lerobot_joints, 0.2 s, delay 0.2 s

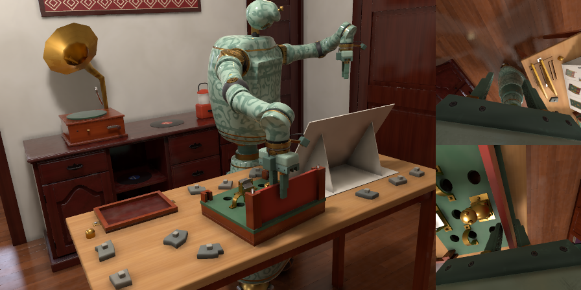R joints 69 59 -54 29 104 -101 -70, 455 -678 122, 1 0 -100, 92 -38 1, 26. L joints 94 69 -68 120 151 -137 -54, 390 322 323, 0 0 -100, 37 -93 0, 62. Torso joints 338. Base. Camera 835 -1567 555, -52 81 -29, 85 52 -6
{"right_j1.pos": 69.5, "right_j2.pos": 59.3, "right_j3.pos": -54.2, "right_j4.pos": 29.5, "right_j5.pos": 104.4, "right_j6.pos": -100.6, "right_j7.pos": -69.8, "right_grip.pos": 23, "left_j1.pos": 94.3, "left_j2.pos": 68.7, "left_j3.pos": -68.1, "left_j4.pos": 120.3, "left_j5.pos": 151.0, "left_j6.pos": -136.8, "left_j7.pos": -53.5, "left_grip.pos": 56, "t1.pos": 337.7, "forward.pos": 0.0, "left.pos": 0.0, "turn_left.pos": 0.0}

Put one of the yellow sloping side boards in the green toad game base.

{"right_j1.pos": 70.3, "right_j2.pos": 60.8, "right_j3.pos": -53.9, "right_j4.pos": 32.6, "right_j5.pos": 105.3, "right_j6.pos": -103.6, "right_j7.pos": -66.8, "right_grip.pos": 23, "left_j1.pos": 94.2, "left_j2.pos": 68.7, "left_j3.pos": -68.1, "left_j4.pos": 120.3, "left_j5.pos": 151.0, "left_j6.pos": -136.8, "left_j7.pos": -53.5, "left_grip.pos": 56, "t1.pos": 337.7, "forward.pos": 0.0, "left.pos": 0.1, "turn_left.pos": 0.0}
